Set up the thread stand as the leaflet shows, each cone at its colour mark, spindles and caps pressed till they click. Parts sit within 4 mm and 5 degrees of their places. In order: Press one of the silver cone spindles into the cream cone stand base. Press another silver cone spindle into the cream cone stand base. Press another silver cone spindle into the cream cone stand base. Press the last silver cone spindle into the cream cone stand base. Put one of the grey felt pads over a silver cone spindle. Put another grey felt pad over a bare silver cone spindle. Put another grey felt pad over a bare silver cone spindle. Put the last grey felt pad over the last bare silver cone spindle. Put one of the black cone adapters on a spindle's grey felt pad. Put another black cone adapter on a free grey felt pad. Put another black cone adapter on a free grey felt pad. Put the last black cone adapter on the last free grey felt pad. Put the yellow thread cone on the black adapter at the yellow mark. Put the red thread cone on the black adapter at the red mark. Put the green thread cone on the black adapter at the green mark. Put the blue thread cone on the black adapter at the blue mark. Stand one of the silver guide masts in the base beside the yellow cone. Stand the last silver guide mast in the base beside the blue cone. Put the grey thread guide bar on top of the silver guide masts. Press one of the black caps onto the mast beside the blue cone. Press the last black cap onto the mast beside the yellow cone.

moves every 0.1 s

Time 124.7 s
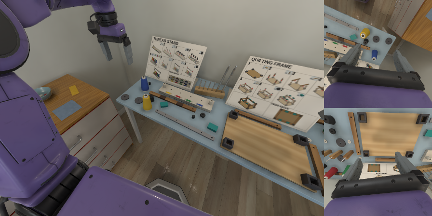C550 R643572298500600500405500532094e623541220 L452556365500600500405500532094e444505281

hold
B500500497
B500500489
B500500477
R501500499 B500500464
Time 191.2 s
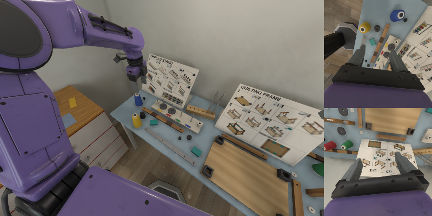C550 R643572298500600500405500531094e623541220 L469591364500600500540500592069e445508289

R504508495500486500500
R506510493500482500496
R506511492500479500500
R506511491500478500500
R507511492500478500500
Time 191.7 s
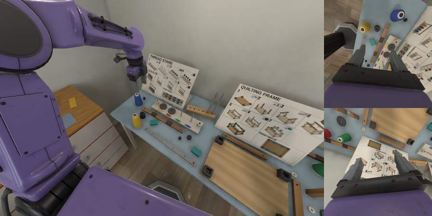C550 R645576295500600500400500507090e625543216 L469591364500600500540500592069e445508289

R507512492500478500496
R507512492500478500500
R507512491500478500500
R507512491500478500500
R507512491500478500497
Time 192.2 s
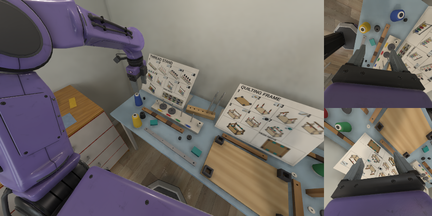C550 R648582291500600500405500468086e626547212 L469591364500600500540500592069e445508289

R508513491500478500507
R510516489500478500500
R515522485500478499500e505520488
R520527481500478499497e506528485
R523530479500478500500e506533485 L500499499
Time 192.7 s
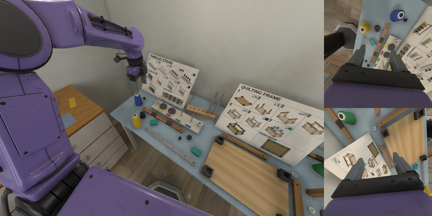C550 R654590285500600500422500437080e628554207 L469591364500600500540500592069e445508289

R524531478499478500500e504531485
R524531478499478500500e503529488
R522531477500478499496
R514527476500478500500
R503522473500478499500
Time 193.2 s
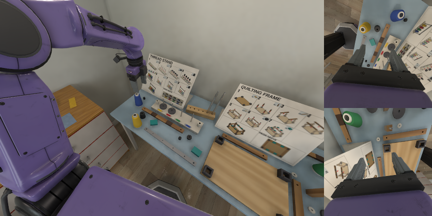C550 R664604274500600500449500414076e629569200 L469591364500600500540500592069e445508288

R488516469500478500500
R477511466500478500497e489541471
R471508464499478500507
R469507463499478500500
R468507463499478500500
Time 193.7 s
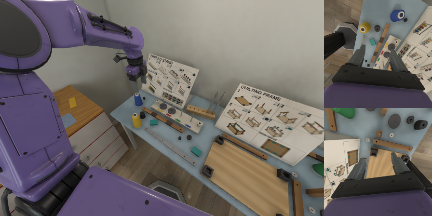C550 R655610259501600501482501402073e624586187 L469591364500600500540500592069e445508289

R468507463499478500497
R471509464499479500500e476507463 L500500500
R478511466499480501500e476502465
R495520472499484501500e480504475
R515529478499488501500
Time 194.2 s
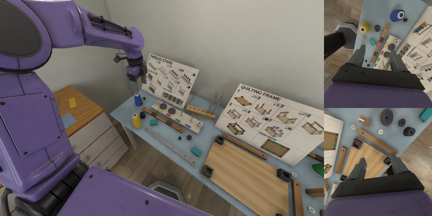C550 R645614245501600501512501401070e613592172 L469591364500600500540500592069e445508289

R532538483499492501500
R542542486499494500503
R546543487500495500500
R545543487500496499495
R541541488500496499500
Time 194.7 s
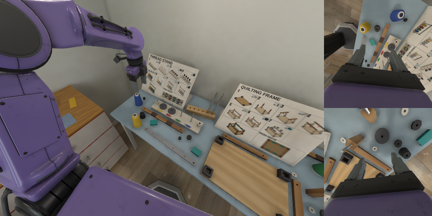C550 R662634237499600500525500403068e612596172 L469591364500600500540500592069e445508289

R535539490500497499500
R523530494500498499500
R512521498
R504510500
hold
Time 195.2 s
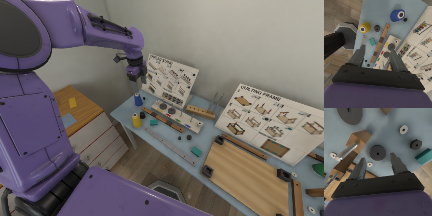C550 R672647234500600500528500404068e613598175 L469591364500600500540500592069e444508289

hold
hold
hold
R500503500
R500508500
R499516500
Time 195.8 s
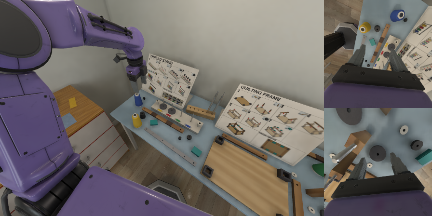C550 R672648234500600500528500404068e613599175 L469591364500600500540500592069e445508289

R499521501
R499522501
R500519500
R500514500
R500509500
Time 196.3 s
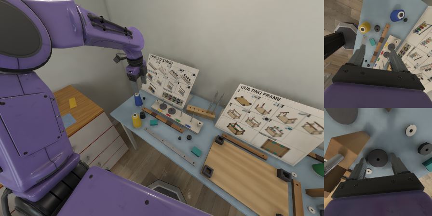C550 R672657234500600500528500404068e612602176 L469591364500600500540500592069e445508289

R500504500
hold
hold
R500500500500499500460
R500500500500499500460
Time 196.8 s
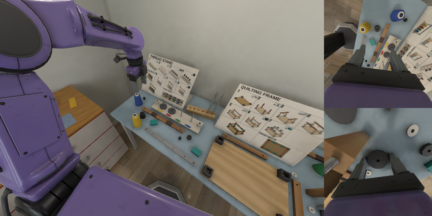C550 R672658234500600500528500404054e611603176 L469591364500600500540500592069e445508289

R500500500500500500460
R499500500500500500490
R499499500500500500490
R497494500500500500490
R494487499
R481480498
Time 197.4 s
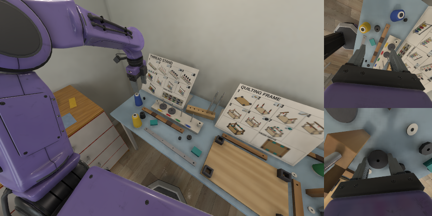C550 R672657234500600500528500404054e611602175 L469591364500600500540500592069e445508289

R467476497
R454476499e480502479
R448477503
R447482514
R450486526
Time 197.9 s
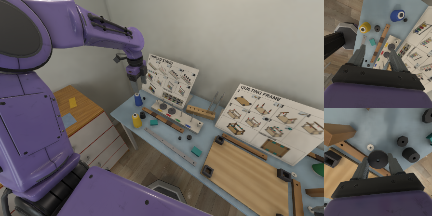C550 R652646235501600500528500404054e604602167 L469591364500600500540500592069e445508289

R452489535
R453489539
R453489541
R453489541
R453489541
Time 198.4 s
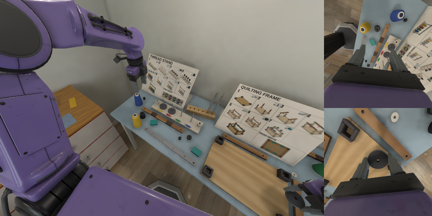C550 R631641252501600499528499404054e609602173 L469591364500600500540500592069e445508289

R453489541e523499530
R453489541501500501500
R454489541
R457489539501501501500e529478540
R460490536501502501500e529463541
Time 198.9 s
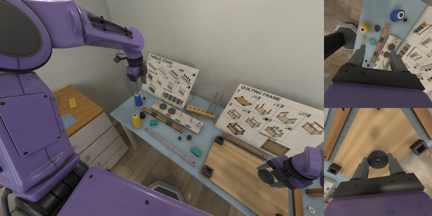C550 R612637269501600499528499404054e621597189 L469591364500600500540500592069e445508289

R469492529501502500500e528433534
R478494521501503500500e520402531
R484496515501504501500e509406525
R484496514501504502500
R485497514501504502500
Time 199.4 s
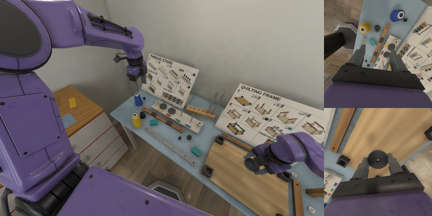C550 R599634280501600499524499403054e629561204 L469591364500600500540500592069e445508289

R486497514
R487497513501502501500
R480495519501504501500
R469492530501506500500
R459490539500507500500
